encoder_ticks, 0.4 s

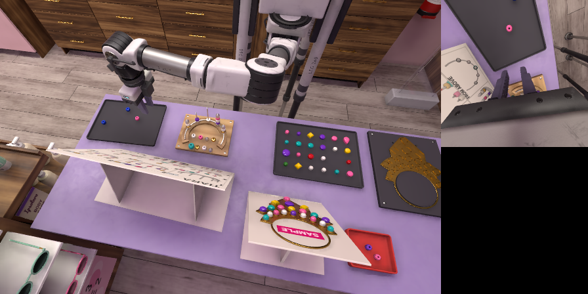R joints 5 111 87 96 68 91 -2, 536 -420 120, 0 1 -100, -99 15 1, 26. Torso joints 596. Base. Camera 975 -77 714, -48 -10 -87, -19 98 -1
2099,3312,3043,3135,2827,3080,2026,26,596,0,0,2048

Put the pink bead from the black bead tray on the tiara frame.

2237,3270,3117,3025,2871,3039,1953,26,596,0,0,2048
